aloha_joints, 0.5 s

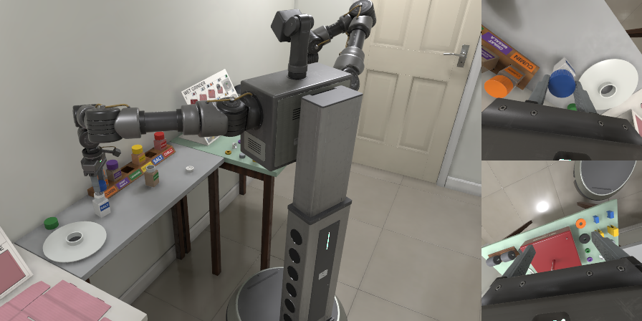R joints -36 130 32 137 -59 14 145, 370 -368 263, 0 0 -100, -31 95 0, 110. L joints 100 72 -115 83 -75 5 153, 445 607 132, 0 0 -100, -79 62 0, 46. Torso joints 756. Base. Camera -904 927 996, 70 -51 -51, -59 -81 0
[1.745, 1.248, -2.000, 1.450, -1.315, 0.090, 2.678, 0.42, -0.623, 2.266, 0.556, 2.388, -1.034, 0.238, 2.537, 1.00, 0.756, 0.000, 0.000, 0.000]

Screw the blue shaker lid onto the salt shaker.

[1.739, 1.252, -2.003, 1.422, -1.314, 0.089, 2.648, 0.30, -0.623, 2.266, 0.556, 2.387, -1.034, 0.238, 2.536, 1.00, 0.756, 0.000, 0.000, 0.000]
